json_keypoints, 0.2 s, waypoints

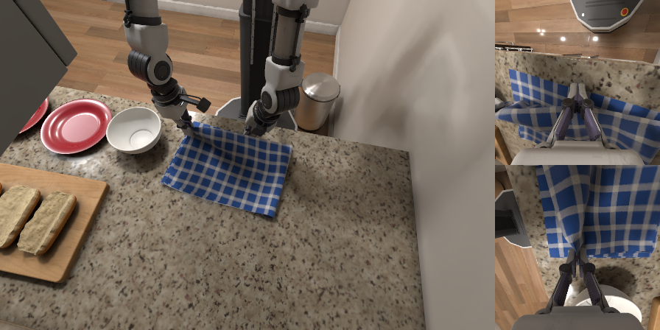R 563 -104 57, 0 17 -99, 100 -8 -1, 3. L 509 60 19, -13 -34 -93, -2 94 -34, 0. Camera 925 139 632, -45 -8 -89, -21 98 1
{"right": {"points": [563.0, -124.6, 175.1, 551.4, -103.0, 57.0, 574.7, -105.0, 56.7]}, "left": {"points": [524.6, 100.9, 130.4, 508.4, 69.7, 15.2, 508.8, 50.9, 22.0]}}

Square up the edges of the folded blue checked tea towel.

{"right": {"points": [561.1, -133.5, 173.8, 548.2, -111.9, 55.8, 573.9, -114.1, 55.4]}, "left": {"points": [524.4, 100.7, 128.8, 508.1, 69.6, 13.6, 508.5, 50.6, 20.5]}}
